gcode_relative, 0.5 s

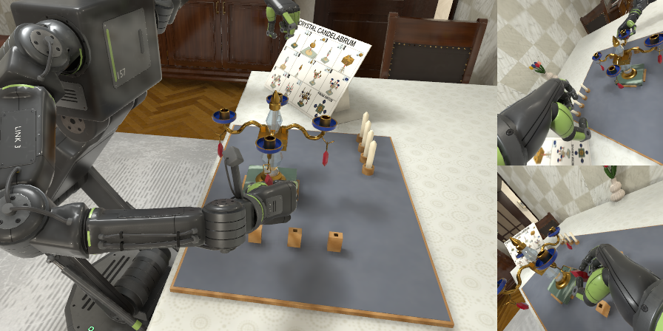R 477 -140 150, -38 84 -39, 91 41 -1, 6, tips 16 32 106, 18 60 109, 6 45 65, -10 43 57, -21 41 52. L 381 331 311, 14 -11 -98, -78 60 -17, 26, tips 16 -18 106, 16 -75 107, 6 -43 74, -10 -40 66, -22 -39 59. Base. Camera 624 -777 616, -24 80 -54, 95 30 1

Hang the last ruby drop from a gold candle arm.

T1 G91 G1 X-1.0 Y0.0 Z-5.9 A0.0 B0.0 C0.0 S0.0
T1 M100 (thumb) 1.1 -0.1 -0.4
T2 G91 G1 X0.0 Y0.0 Z0.0 A0.0 B0.0 C0.0 S26.3
